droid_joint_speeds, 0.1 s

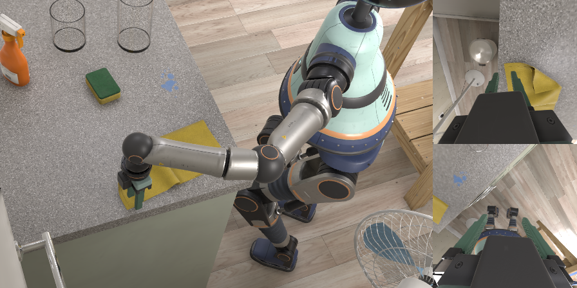R joints 148 4 -118 73 -30 93 -124, 383 -5 1155, 0 0 -100, 0 -100 0, 80. L joints -37 102 37 64 99 -95 36, 370 625 952, 0 0 -100, 81 -58 0, 27. Torso joints 279. Camera 61 1343 2359, 11 -56 -82, -91 -38 14

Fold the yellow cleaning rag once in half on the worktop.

[0.00, 0.00, 0.00, 0.00, 0.00, 0.00, 0.00, 0.00, -0.04, 0.00, -0.01, 0.04, 0.02, 0.06, 0.03, 0.66, 0.000]
